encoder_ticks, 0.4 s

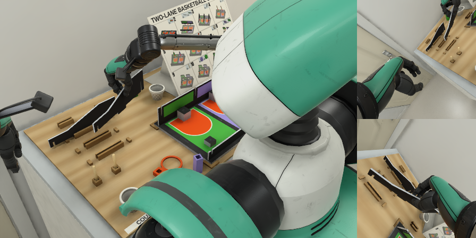R joints 91 36 -78 100 52 -77 43, 583 -76 171, 11 -16 -98, 95 32 6, 1, tips 14 38 124, 22 54 125, 4 54 126, -10 40 66, -22 39 60. L joints 78 84 -50 124 88 -74 21, 445 279 243, 0 0 -100, -94 34 -1, 24, tips 15 -27 124, 24 -67 125, 6 -66 125, -10 -40 66, -22 -40 59. Torso joints 256. Base. Camera -110 368 707, 57 -54 -62, -69 -72 0
3083,2453,1160,3184,2637,1169,2533,1,14,38,124,22,54,125,4,54,126,-10,40,66,-22,39,60,2933,3006,1480,3457,3047,1209,2284,24,15,-27,124,24,-67,125,6,-66,125,-10,-40,66,-22,-40,59,256,0,0,2048

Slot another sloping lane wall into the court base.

3047,2637,1202,3303,2746,1282,2322,0,16,46,122,21,49,123,4,51,125,-10,40,65,-21,39,60,2933,3006,1479,3457,3046,1209,2284,25,15,-27,124,24,-66,125,6,-66,125,-10,-40,66,-21,-40,59,256,0,0,2048
